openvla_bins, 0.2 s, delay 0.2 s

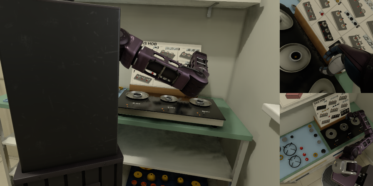R 244 -33 1014, -6 94 33, -19 -33 92, 29, tips 12 19 104, 20 60 105, 5 60 106, -8 34 55, -18 33 50. Base. Camera 417, 6 -94 -33

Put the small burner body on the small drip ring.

92 125 130 128 115 124 136 128 125 128 128 130 128 128 130 128 128 128 128 128 128 128 128 128 128
